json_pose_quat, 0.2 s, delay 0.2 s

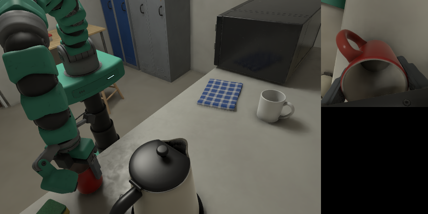R 544 -314 964, 0 1 -100, 86 50 0, 78. Camera 974 -391 1438, -58 54 -61, 73 68 -10
{"arm": {"position": [0.544, -0.314, 0.964], "rotation": [0.004, -0.498, -0.867, -0.002], "gripper": 0.078}}

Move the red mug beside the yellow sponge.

{"arm": {"position": [0.544, -0.315, 0.955], "rotation": [0.002, -0.497, -0.868, 0.000], "gripper": 0.056}}
